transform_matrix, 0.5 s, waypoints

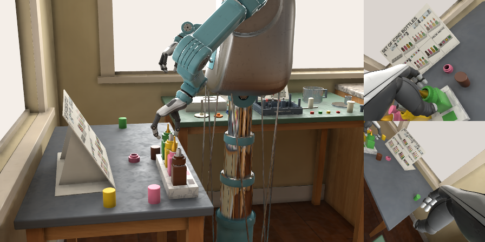R 299 -449 278, 0 0 -100, 87 50 0, 35, tips 16 22 124, 21 72 126, 4 72 125. L 292 181 131, 0 0 -100, -94 -33 0, 53, tips 15 -13 124, 21 -80 126, 4 -81 125. Base. Camera 233 1664 588, 0 -96 -26, -100 -1 1
right matrix: -0.497 0.868 0.003 0.299 0.868 0.497 0.004 -0.449 0.002 0.004 -1.000 0.278; gripper: 0.035; thumb: 0.016 0.022 0.124; index: 0.021 0.072 0.126; middle: 0.004 0.072 0.125
left matrix: 0.334 -0.942 0.003 0.292 -0.942 -0.334 -0.005 0.181 0.005 -0.001 -1.000 0.131; gripper: 0.053; thumb: 0.015 -0.013 0.124; index: 0.021 -0.080 0.126; middle: 0.004 -0.081 0.125
base: 0.000 0.000 0.000

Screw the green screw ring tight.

right matrix: -0.495 0.869 0.004 0.299 0.869 0.495 0.003 -0.449 0.001 0.005 -1.000 0.278; thumb: 0.016 0.021 0.124
left matrix: 0.311 -0.950 -0.003 0.291 -0.950 -0.311 0.000 0.180 -0.001 0.003 -1.000 0.128; gripper: 0.040; thumb: 0.015 -0.016 0.124; index: 0.021 -0.069 0.126; middle: 0.004 -0.070 0.125
